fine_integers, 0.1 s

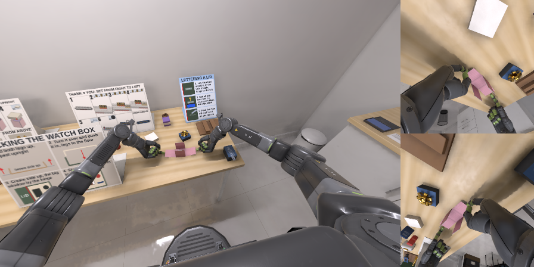R 518 -76 77, 8 96 -26, -2 -26 -97, 0, tips 33 78 95, 28 110 121, 5 41 64, -10 38 59, -22 37 55. L 532 92 76, -8 -96 -26, -2 -26 96, 0, tips 33 -78 95, 29 -110 121, 5 -41 64, -10 -38 58, -22 -37 55. Base. Camera 72 -16 654, 67 -13 -73, -20 -98 0
51774,-7554,7659,-18286,737,-573,0,3319,7844,9486,2845,10993,12139,548,4054,6368,-964,3779,5867,-2187,3729,5458,53210,9166,7586,18353,-719,-574,0,3307,-7828,9492,2869,-10999,12125,511,-4055,6368,-1009,-3809,5849,-2178,-3722,5470,0,0,0

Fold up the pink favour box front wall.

51780,-6777,7994,-18287,735,-572,0,3263,7909,9486,2837,10988,12143,550,4034,6447,-957,3814,5848,-2191,3714,5439,53116,8468,7973,18346,-791,-571,0,3358,-7783,9521,2856,-10938,12098,509,-4035,6448,-1016,-3812,5847,-2145,-3712,5538,-10,-10,-1
